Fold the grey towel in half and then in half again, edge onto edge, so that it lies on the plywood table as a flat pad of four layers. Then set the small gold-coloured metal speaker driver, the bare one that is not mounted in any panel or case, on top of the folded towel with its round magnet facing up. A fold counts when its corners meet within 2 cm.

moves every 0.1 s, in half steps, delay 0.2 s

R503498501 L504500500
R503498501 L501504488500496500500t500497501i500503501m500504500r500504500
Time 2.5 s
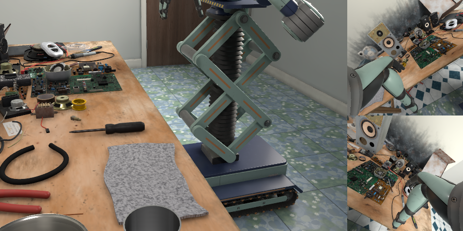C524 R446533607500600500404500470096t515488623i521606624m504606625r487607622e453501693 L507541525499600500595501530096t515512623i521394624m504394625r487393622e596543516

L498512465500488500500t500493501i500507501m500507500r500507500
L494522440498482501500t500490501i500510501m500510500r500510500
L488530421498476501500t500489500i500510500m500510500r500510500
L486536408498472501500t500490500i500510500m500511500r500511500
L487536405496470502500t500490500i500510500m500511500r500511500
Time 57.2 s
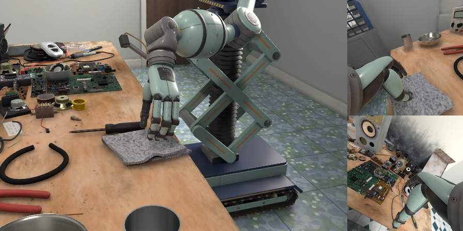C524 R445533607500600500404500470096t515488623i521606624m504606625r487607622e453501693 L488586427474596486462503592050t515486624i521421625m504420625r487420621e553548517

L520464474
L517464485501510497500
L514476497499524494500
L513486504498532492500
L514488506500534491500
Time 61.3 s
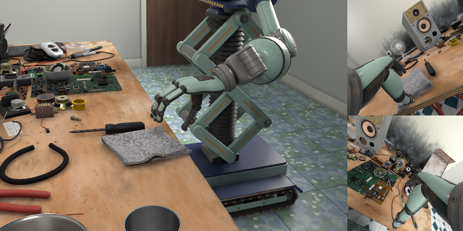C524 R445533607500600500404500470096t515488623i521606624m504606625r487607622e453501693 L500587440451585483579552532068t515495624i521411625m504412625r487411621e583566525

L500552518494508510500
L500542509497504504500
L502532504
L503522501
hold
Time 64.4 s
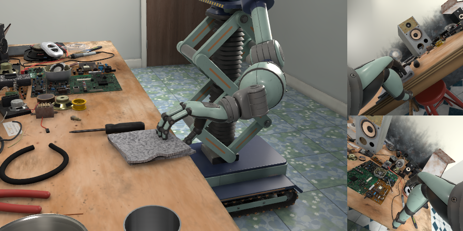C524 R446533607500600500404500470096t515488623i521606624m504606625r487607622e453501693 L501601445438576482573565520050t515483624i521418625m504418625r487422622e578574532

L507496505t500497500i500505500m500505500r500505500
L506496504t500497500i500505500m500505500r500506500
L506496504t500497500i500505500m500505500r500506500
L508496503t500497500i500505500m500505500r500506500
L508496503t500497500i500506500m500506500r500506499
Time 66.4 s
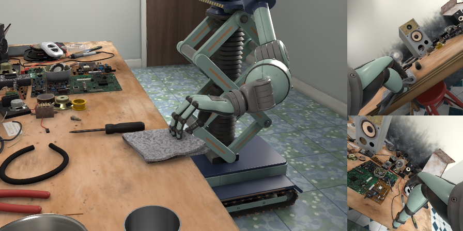C524 R446533607500600500404500470096t515488623i521606624m504606625r487607622e453501693 L505597446438576481573565520009t515465625i521442627m504442627r487448623e582575533

Lt502484495i499514496m501509497r501503499
Lt502480492i499517494m501511496r501504498
hold
hold
Lr500502499
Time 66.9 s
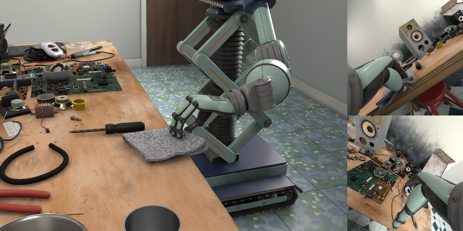C524 R446533607500600500404500470096t515488623i521606624m504606625r487607622e453501693 L505597446438576481573565520005t515463625i522443627m504443627r488448621e582575533

hold
L501506502503500496500
L498494501504500491500
L493480499507500483500
L489464497508500476500
L484450495510500472500i498515495
L480450492509500470500
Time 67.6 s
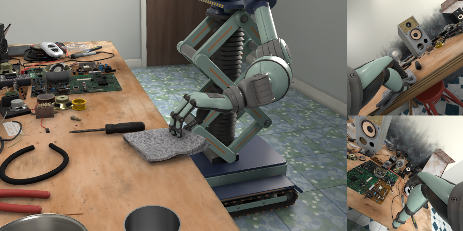C524 R446533607500600500404500470096t515488623i521606624m504606625r487607622e453501693 L505596446441579483576561521005t515463625i522443627m504444627r488449621e584572531

L479456490509500470500
L477462487509498470500
L479470486508498471500
L483476489506500477500t502478492
L490482494505500484500
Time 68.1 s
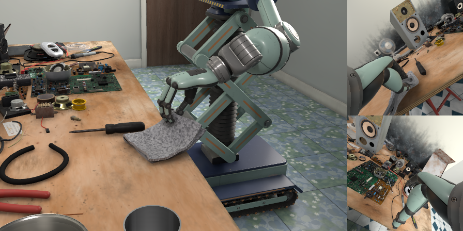C524 R446533607500600500404500470096t515488623i521606624m504606625r487607622e453501693 L499585443468594492591533526004t515465625i521445626m504446626r488450621e583557519

L499490498503500492500
L504496503
hold
hold
hold
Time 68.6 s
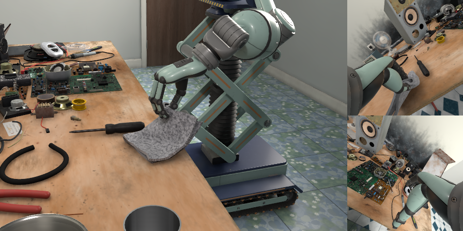C524 R446533607500600500404500470096t515488623i521606624m504606625r487607622e453501693 L496581441481598495594520527004t515465625i521445626m504446626r488450621e576549515

hold
hold
hold
hold
L493500499500498496500
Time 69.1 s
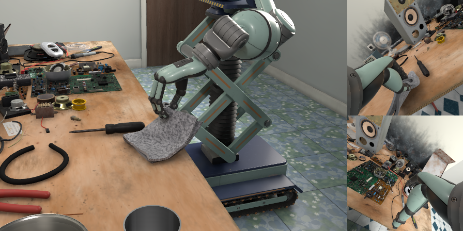C524 R445533607500600500404500470096t515488623i521606624m504606625r487607622e453501693 L496581441480598495594520527004t515465625i521445626m504446626r488450621e576549515

L478500493503498492500
L467498488503496489500
L463498485502496486500
L460502484500494487500
L463508485498492488500
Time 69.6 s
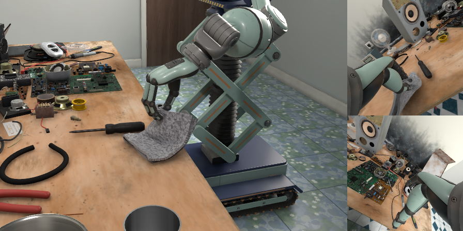C524 R446533607500600500404500470096t515488623i521606624m504606625r487607622e453501693 L492582439486599496595515529004t515465625i521445626m504446626r488450621e568546513

L471516492496490493500
L479524498494490496500
L489526501493490499500
L495520503494492501500
L501512506496494502500
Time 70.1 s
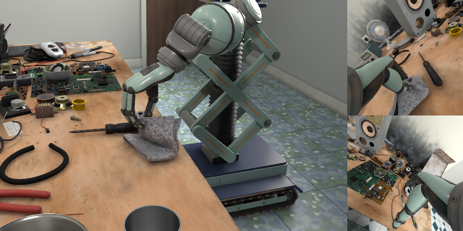C524 R445533607500600500404500470096t515488623i521606624m504606625r487607622e453501693 L482586434495600494593507536004t514465625i521446626m504446626r488450621e551539514

hold
hold
hold
hold
hold
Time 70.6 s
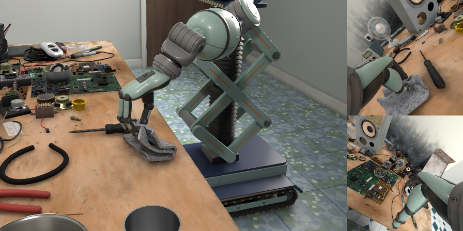C524 R445533607500600500404500470096t515488623i521606624m504606625r487607622e453501693 L480589433495599491592508539004t514465625i521446626m504446626r488450621e551541514

hold
hold
hold
hold
hold
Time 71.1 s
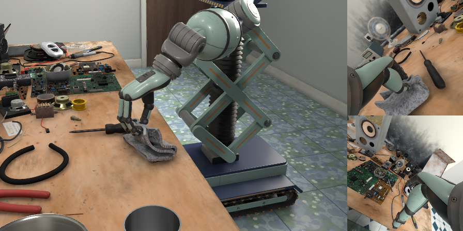C524 R445533607500600500404500470096t515488623i521606624m504606625r487607622e453501693 L481589433495599491592508539004t514465625i521446626m504446626r488450621e551541514

hold
hold
hold
hold
hold
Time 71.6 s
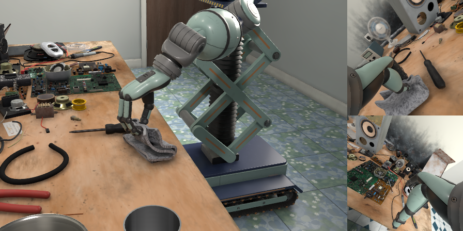C524 R445533607500600500404500470096t515488623i521606624m504606625r487607622e453501693 L481589433495599491592508539004t514465625i521446626m504446626r488450621e551541514

hold
L507498505
L508498503498500501500
L508498503496500502500
L508498503
hold
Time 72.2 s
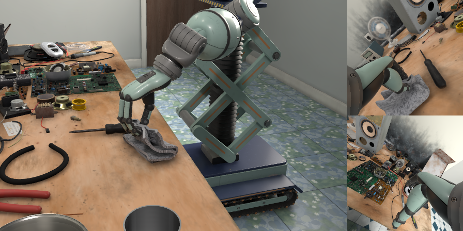C524 R445533607500600500404500470096t515488623i521606624m504606625r487607622e453501693 L481589433495599491592509539004t514465625i521446626m504446626r488450621e550541514

L506498508
hold
hold
hold
L504496512
hold
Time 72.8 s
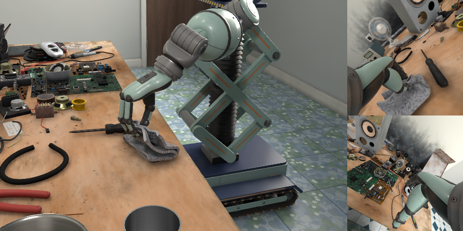C524 R445533607500600500404500470096t515488623i521606624m504606625r487607622e453501693 L481589432494599490592509539004t514465625i521446626m504446626r488450621e550540514

L504498512
hold
hold
hold
hold
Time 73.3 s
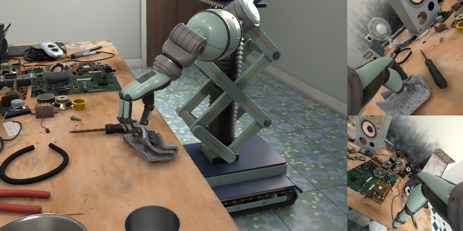C524 R445533607500600500404500470096t515488623i521606624m504606625r487607622e453501693 L481589432494599490592509539004t514465625i521446626m504446626r488450621e551541514

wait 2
L505498509500498500500t503479492i499512495m500505497r500499500
L504498507498496501500t502489496i500503498m500498499r500493501
L501498506498496501500t501504499i500487501m500488500r500485501
L500498504498496501500t501513499i500486499m500484499r500483501
L498498505498496501500t501515500i500484499m500485500
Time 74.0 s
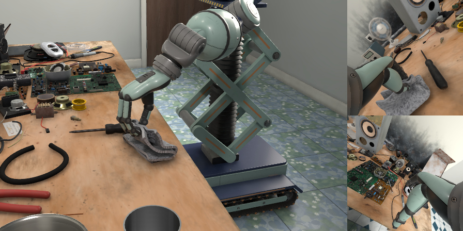C524 R445533607500600500404500470096t515488623i521606624m504606625r487607622e453501693 L480589432494599489591510540005t514465625i521445626m504445625r488448621e551541514

L501498506499494503500i500491499m500492500r500491500
L501498506499494503500t500504500i500496500
L502498504498494501500
L498498505498496501500
L498498505499496503500
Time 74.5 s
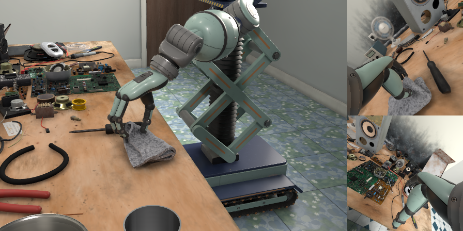C524 R445533607500600500404500470096t515488623i521606624m504606625r487607622e453501693 L479589432493599488589511544037t515479624i521427625m504427625r488428622e551542515

L501498506499496503500
L503492505500496500500
L499470507502494499500
L490444512503492501500
L488430511504490500500
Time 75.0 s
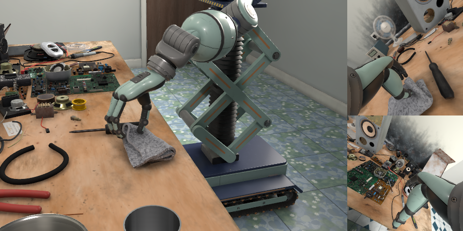C524 R446533607500600500404500470096t515488623i521606624m504606625r487607622e453501693 L477589431493599487587512547037t515479624i521427625m504427625r488428622e549542515

L489432510505490497500
L492444511504492498500
L497460511503494501500
L502478508
hold
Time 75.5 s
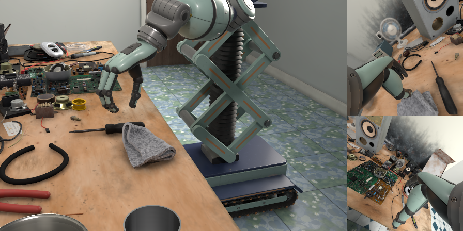C524 R445533607500600500404500470096t515488623i521606624m504606625r487607622e453501693 L473573432495599491584509554037t515479624i521427625m504427625r488427622e547536514

hold
L505500506
L505500506500500500500
hold
Lt500501500i500499500m500499500r500498500
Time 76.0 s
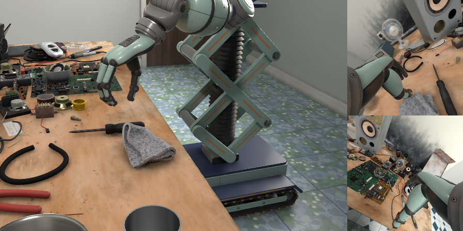C524 R445533607500600500404500470096t515488623i521606624m504606625r487607622e453501693 L473570432495600491583509555037t515479624i521427625m504427625r488427622e546534514

L510502506t500505500i500495500m500495500r500495500
L513508507t500508500i500492500m500492500r500492500
L517512507502498499500t500510500i500490500m500490500r500490500
L519516506t500511500i500489500m500489500r500489500
L521518505501498497500t500511500i500489500m500489500r500489500
L522518507501498497500t500511500i500489500m500489500r500489500
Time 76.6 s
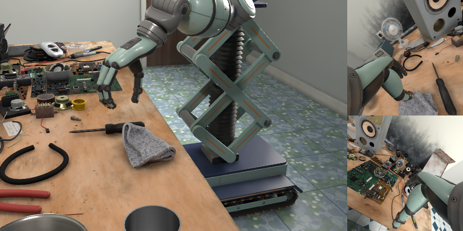C524 R446533607500600500404500470096t515488623i521606624m504606625r487607622e453501693 L474572432496600492583508555052t515487624i521420626m504419625r488419622e547535514

L522518507501498497500t500511500i500490500m500489500r500489500
L521516505t500511500i500490500m500489500r500490500
L521516505502498499500t500511499i500490499m500490500r500491500
L521516505502498499500i500493499m500492500r500493500
L519518506501498497500t500504499r500495500
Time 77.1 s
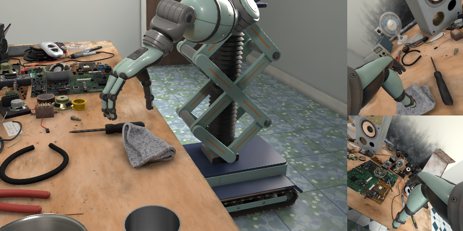C524 R446533607500600500404500470096t515488623i521606624m504606625r487607622e453501693 L478577432498600493582506557089t515505625i521401626m504401625r488401622e550538514

L519516506501498497500
L517514507
L514510506502498499500
L510506506
hold
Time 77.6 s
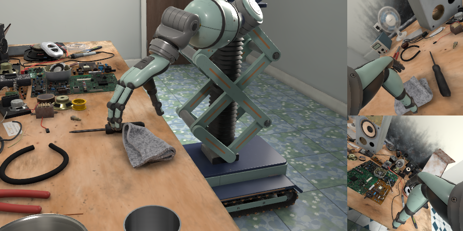C524 R445533607500600500404500470096t515488623i521606624m504606625r487607622e453501693 L482582432501600494582503558096t515512623i521394624m504394626r487393622e553540514

hold
hold
L507512505
L508528507
L507544510
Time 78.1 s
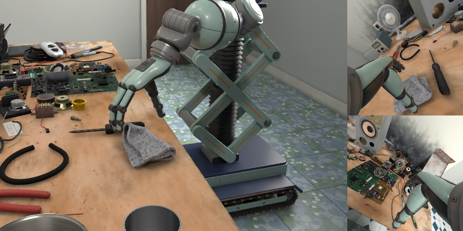C524 R445533607500600500404500470096t515488623i521606624m504606625r487607622e453501693 L482583432501600494581502558096t515512623i522394624m504393626r487393622e553540514

L508550507
L508542507
L506530508
L506520508
L506512508
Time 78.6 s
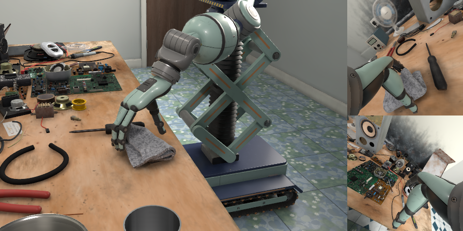C524 R445533607500600500404500470096t515488623i521606624m504606625r487607622e453501693 L483594432501600495581502558096t515512623i522394624m504393626r487393622e551543515

hold
L506500508
hold
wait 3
L505496506
hold
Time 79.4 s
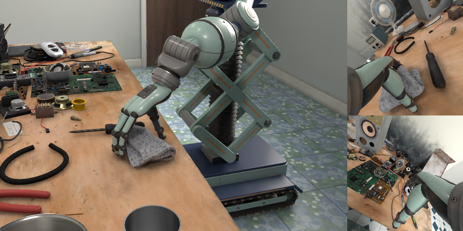C524 R445533607500600500404500470096t515488623i521606624m504606625r487607622e453501693 L483597432501600494581502558096t515512623i522394624m504393626r487393622e551544516

hold
L506498508
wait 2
L507498510t500497501i499508501m500504500r500503500
L510498511t500493502i499512502m500507500r500507500
L514498509t500490501i500513501m500510500r500510500
L514496509t500489500i500511500m500510500r500510500
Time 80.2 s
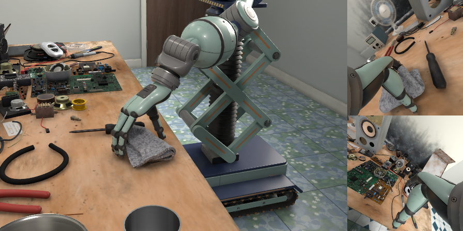C524 R445533607500600500404500470096t515488623i521606624m504606625r487607622e453501693 L483597432501600494581502558096t515512623i521395624m504394626r487393622e550544516

L514494509t500490500i500504500m500511500r500510500
L512490510498500501500t500491500i500503500m500510500r500510500
L512490510t500496500i500503500m500505500r500504500
L513488507t500501500i501500500m500500499r500504500e492490497
L513486507t500494500i500504500m500502500r500506500
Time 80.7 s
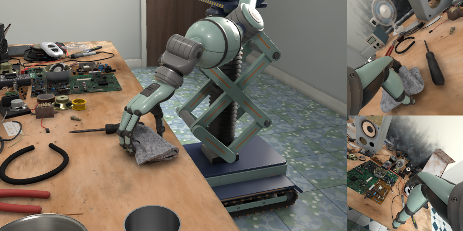C524 R445533607500600500404500470096t515488623i521606624m504606625r487607622e453501693 L485596433501600494581503558072t515497625i521411626m504409625r488409622e555546515

L513484507t500486500i500507500m500504500
L514486509t501482499i499510500m500506500
L515486508t501487498i500509499m500506499r500504500
L514486509i500507499m500507499r500507500
L513488507t500498500i500505500m500507500r500509500
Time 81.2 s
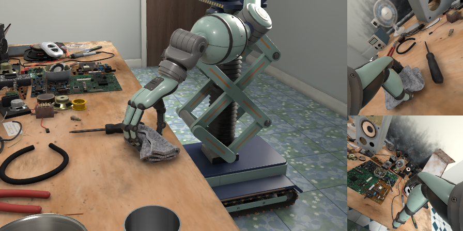C524 R445533607500600500404500470096t515488623i521606624m504606625r487607622e453501693 L487593434501600494581503558050t515483625i521420626m504416625r488418622e560545514

L510492506t499501500i500502500r500508500
Li500501500m500503500r500506500
Lt499501500i500501500m500503500r500505500
Lt500502500m500502500
Lt500502501
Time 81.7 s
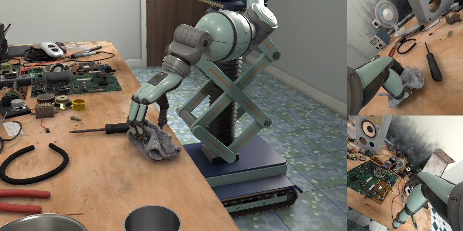C524 R446533607500600500404500470096t515488623i521606624m504606625r487607622e453501693 L488591435501600494581503558037t515477623i521427625m504425625r488428622e563545514

hold
hold
hold
L506496504r500501500
L509490504501498502500
L510486506
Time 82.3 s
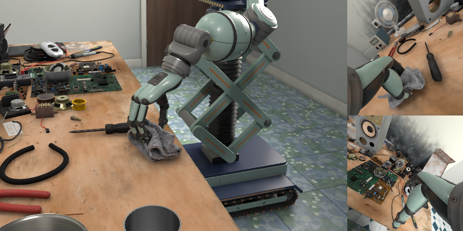C524 R446533607500600500404500470096t515488623i521606624m504606625r487607622e453501693 L488591435501600494581503558038t515480624i521427625m504427625r488432622e563545514

L511486508
L513486507
L512486505t500502500i500498500m500498500r500492500
L509488504t500505500i500494500m500495500r500491500
L507492505t500508500i500491500m500491500r500491500
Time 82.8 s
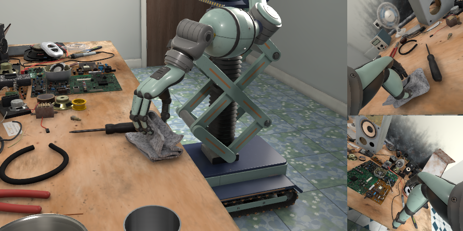C524 R446533607500600500404500470096t515488623i521606624m504606625r487607622e453501693 L490588435500600494581503559038t515480624i521427625m504427625r488432622e565545513

Lt500510500i500490500m500490500r500490500
Lt500508500i500492500m500492500r500490499
hold
L505498504
hold
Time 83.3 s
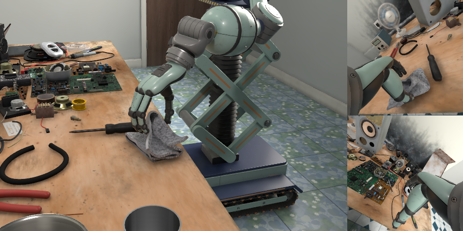C524 R446533607500600500404500470096t515488623i521606624m504606625r487607622e453501693 L490586435501600494581503559060t515490624i521416625m504416625r488417622e567544513

hold
hold
hold
hold
hold
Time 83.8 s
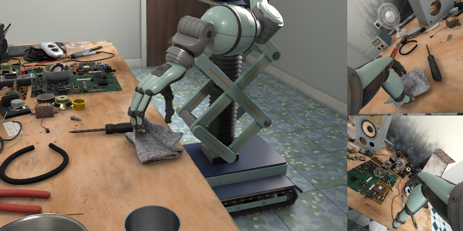C524 R446533607500600500404500470096t515488623i521606624m504606625r487607622e453501693 L490586435500600494581503559063t515492624i521414625m504414625r488414621e567544513

hold
hold
hold
hold
hold
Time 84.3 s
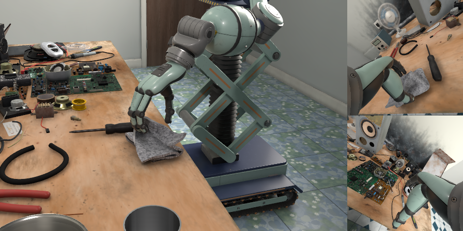C524 R446533607500600500404500470096t515488623i521606624m504606625r487607622e453501693 L490586435500600494581503559063t515492624i521414625m504414625r488414621e567544513

hold
hold
hold
hold
L511502495501502502500
L517504485500502504500
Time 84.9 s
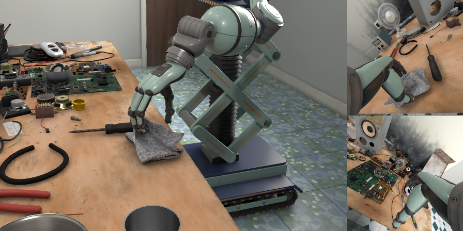C524 R446533607500600500404500470096t515488623i521606624m504606625r487607622e453501693 L490586435500600494581503559063t515492624i521414625m504414625r488414621e567544513

L520506478502504508500
L522508473502506508500
L514504475496506509500
L505502479490504512500
L498500483486504512500
